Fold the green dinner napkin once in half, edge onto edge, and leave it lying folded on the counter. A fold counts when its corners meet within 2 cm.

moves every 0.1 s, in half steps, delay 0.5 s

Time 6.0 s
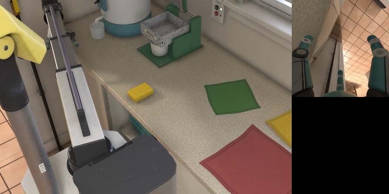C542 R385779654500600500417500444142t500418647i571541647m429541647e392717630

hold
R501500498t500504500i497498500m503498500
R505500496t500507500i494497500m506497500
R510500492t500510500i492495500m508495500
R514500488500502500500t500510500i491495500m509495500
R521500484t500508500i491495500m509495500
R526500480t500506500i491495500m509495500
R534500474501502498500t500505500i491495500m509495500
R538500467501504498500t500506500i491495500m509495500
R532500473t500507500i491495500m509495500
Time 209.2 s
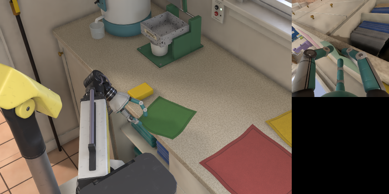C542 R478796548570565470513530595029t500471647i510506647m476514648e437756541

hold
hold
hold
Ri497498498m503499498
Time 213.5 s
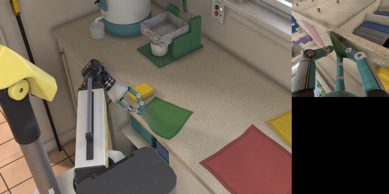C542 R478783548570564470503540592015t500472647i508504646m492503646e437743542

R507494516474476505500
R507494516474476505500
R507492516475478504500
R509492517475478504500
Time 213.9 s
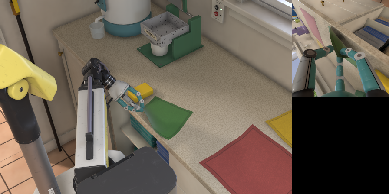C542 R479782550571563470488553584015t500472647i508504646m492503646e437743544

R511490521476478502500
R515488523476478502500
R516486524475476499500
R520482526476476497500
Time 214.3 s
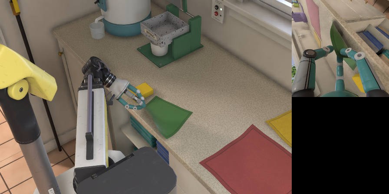C542 R480780554574561471470568567015t500472647i508504646m492503646e437743547

R522480529478474494500
R525480533479474492500
R524482535478476494500
R525488536478480498500
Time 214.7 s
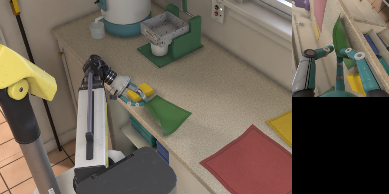C542 R483778558577557472460577549015t500472647i508504646m492503646e437743550

R528494535475484504500
R528510531476494514500
R526524527478506522500
R522532522485514526500
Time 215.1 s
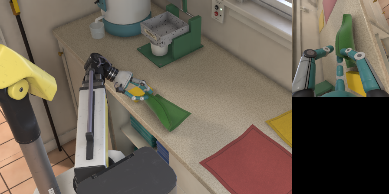C542 R487775563583551477456584531015t500472647i508504646m492503646e438743552

R521534519488514528500
R521534519489512531500
R520532521486508531500
R517524519485496526500
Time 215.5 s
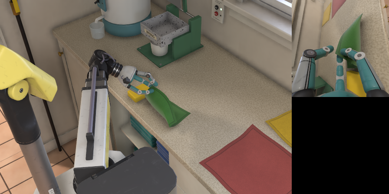C542 R493775571582551476450586510015t500472647i508504646m492503646e444743562

R513514517482486519500
R511506513481478517500
R511504513479478516500
R509502512480476514500
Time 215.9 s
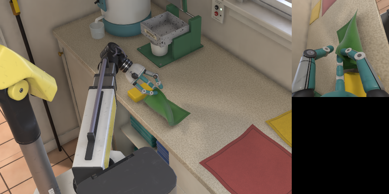C542 R497782575568563464434575508015t500472647i508504646m492503646e454743573

R507502511481476512500
R506502510483478513500
R504500509484480511500
R502500508486482508500
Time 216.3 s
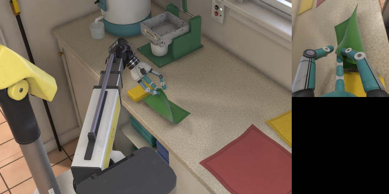C542 R500785578563567461425566494015t500472647i508504646m492503646e458743577

R500500504490486506500
R501500503492490505500
R501500503493492503500
R501500503496494502500
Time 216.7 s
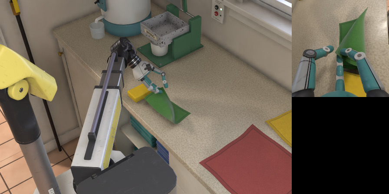C542 R501785580562569462422555471015t500472647i508504646m492503646e460743579

R499500502498496503500
R500500500499498502500
hold
hold
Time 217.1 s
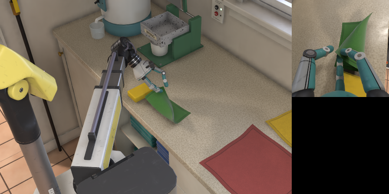C542 R501785581563569463423550461015t500472647i508504646m492503646e459743579

hold
hold
hold
hold
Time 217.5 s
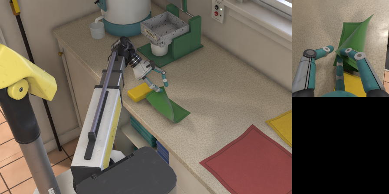C542 R501785582563569464423547457015t500472647i508504646m492503646e460743579

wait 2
R501500503502502497500
R504500505506506494500
R507498509512510491500
R510496511519514488500
R511496513523516485500
R512494514523516485500
R512494514523516485500
R512494512524516486500
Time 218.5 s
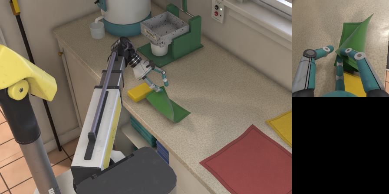C542 R502785582564568464423550459015t500472647i508504646m492503646e459743579

R510494511525516485500
R510494511525516485500
R511496513524516486500
R512496514524516486500
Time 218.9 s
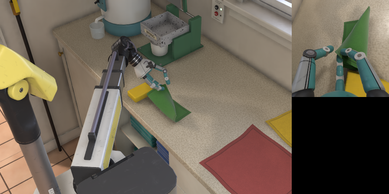C542 R505784585567567467426563477015t500472647i508504646m492503646e460743581

R511496513526516488500
R509496512526516488500
R512496512525516489500
R513496513525514489500
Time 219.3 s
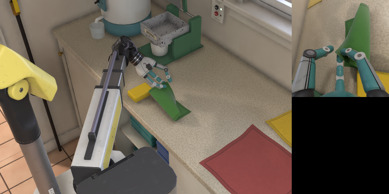C542 R506783587570565470431572495015t500472647i508504646m492503646e460743580

R512494512526514488500
R510494511525514489500
R508496510520510493500
R506498506512506495500
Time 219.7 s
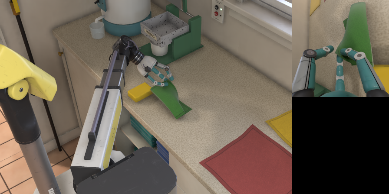C542 R509782590572564474438577516015t500472647i508504646m492503646e461743581

R503498502507504497500
hold
hold
hold
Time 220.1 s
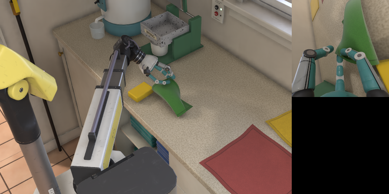C542 R511781592575562477447577536015t500472647i508504646m492503646e462743582

hold
hold
hold
hold
